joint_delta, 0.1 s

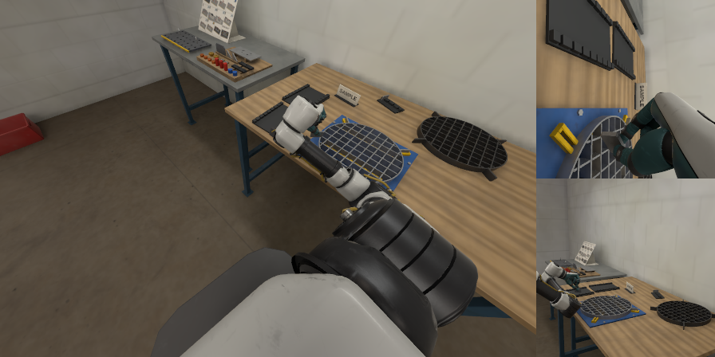R joints 7 47 120 -6 -107 25, 369 -530 123, -30 -54 -79, 82 -57 8, 0, tips 15 38 124, 16 54 126, 6 45 63, -10 43 56, -22 42 51. Torso joints 316. Base. Head -38 52. Camera 76 -51 556, 44 -38 -82, -62 -79 3

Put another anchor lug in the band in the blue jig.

R498496496496505500500t502509497i502491497m500500500r500499500l501500500 B500500500
